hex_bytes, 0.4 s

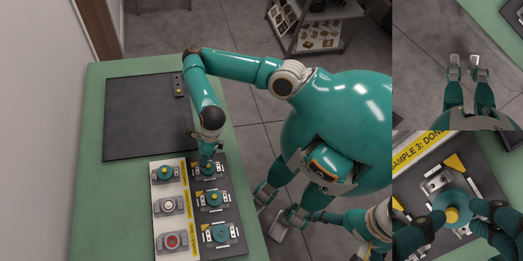R 42 822 396, -3 100 -6, 36 7 93, 22, tips 0 -20 145, 12 19 146, -12 19 146. L 324 609 97, 0 100 0, -76 0 65, 126, tips 0 75 145, 12 -74 147, -12 -74 147. Base. Camera 916, 0 85 53, 100 -1 0

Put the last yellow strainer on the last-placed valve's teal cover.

A0EA987827DC8017FFD2B800800800800800800800800800800800800800800800000800800800800800800800800800800800800
